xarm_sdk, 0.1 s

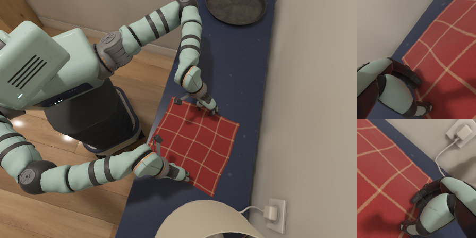R 613 230 820, -4 9 -100, 82 57 2, 34, tips 13 16 105, 18 63 105, 4 62 105. L 461 443 817, 0 0 -100, -81 -59 0, 34, tips 12 -16 104, 18 -62 105, 3 -63 105. Camera 645 183 1525, -27 20 -94, 50 87 4
right.set_servo_cartesian([613.4, 230.1, 819.8, 179.1, -5.3, 124.6])
right.set_gripper_position(359)
right.move_thumb(12.7, 15.7, 104.6)
right.move_index(17.8, 62.5, 104.9)
right.move_middle(3.6, 62.1, 105.4)
left.set_servo_cartesian([461.5, 442.5, 817.4, 179.9, 0.2, -54.1])
left.set_gripper_position(355)
left.move_thumb(12.1, -16.3, 104.2)
left.move_index(17.7, -62.5, 105.5)
left.move_middle(3.5, -62.7, 105.1)

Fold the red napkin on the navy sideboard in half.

right.set_servo_cartesian([612.9, 230.2, 810.1, 179.2, -5.8, 124.1])
right.set_gripper_position(358)
right.move_thumb(12.6, 15.3, 104.5)
right.move_index(17.7, 62.1, 105.4)
right.move_middle(3.5, 62.7, 105.1)
left.set_servo_cartesian([460.2, 443.1, 808.5, 179.9, 0.2, -54.7])
left.set_gripper_position(354)
left.move_thumb(12.3, -16.1, 104.2)
left.move_index(17.7, -62.7, 105.5)
left.move_middle(3.5, -62.2, 105.5)
